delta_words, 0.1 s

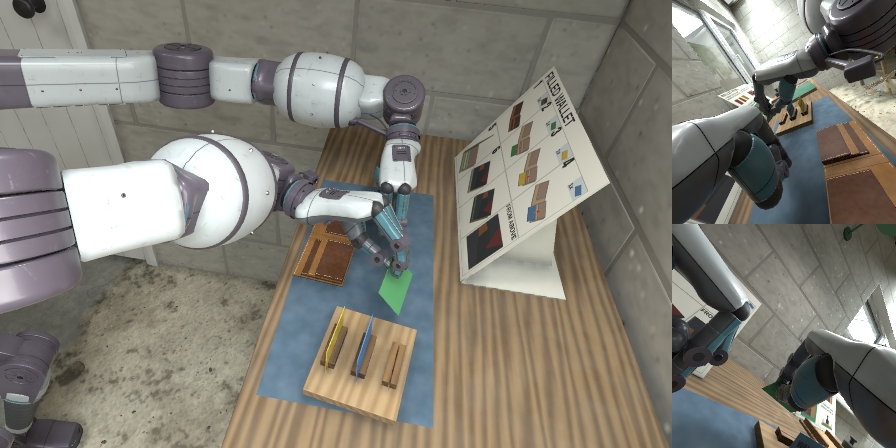R 119 516 477, 58 67 -46, 62 -73 -27, 0, tips 22 51 153, 29 66 154, 6 67 154. L 127 575 621, -4 94 -34, -2 34 94, 0, tips 30 -54 100, 26 -60 154, 8 -54 94. Base. Camera 632, 4 67 74, 100 -5 0

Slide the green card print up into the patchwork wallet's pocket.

R left 4 up 10 away 9 tipaway 5 cw 4 tipright 2t503525489i499482492m500492496 L right 0t501500501i500501501m500500500 B500500500
